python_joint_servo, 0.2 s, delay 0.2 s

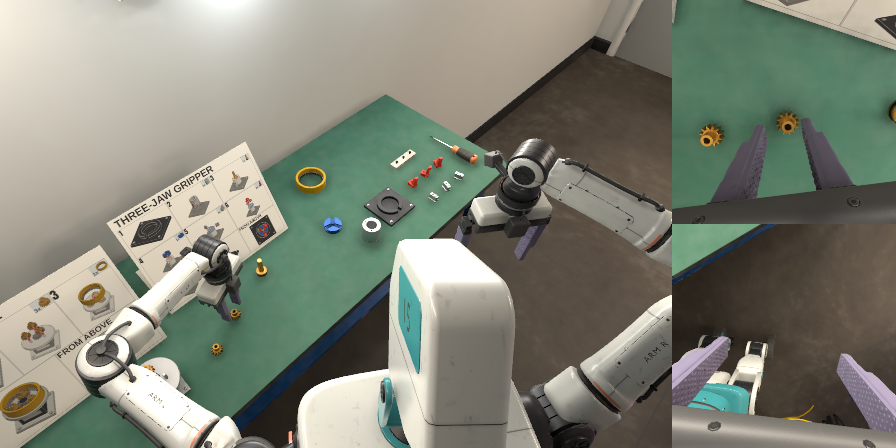R joints -19 137 49 103 137 -97 44, 364 -248 356, 0 0 -100, 0 -100 0, 128. L joints 93 53 -102 89 -88 81 -83, 505 319 50, 0 0 -100, 87 -49 0, 41. Torso joints 404. Base. Camera -96 140 1103, 62 -10 -78, -16 -99 0
right.servo_j([-0.339, 2.384, 0.858, 1.793, 2.393, -1.685, 0.765])
right.gripper.move(0.128)
left.servo_j([1.632, 0.920, -1.784, 1.550, -1.529, 1.408, -1.455])
left.gripper.move(0.041)
torso.move(0.404)
base.move(0.000, 0.000, 0.000)

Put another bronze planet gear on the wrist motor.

left.servo_j([1.596, 0.900, -1.790, 1.528, -1.546, 1.372, -1.454])
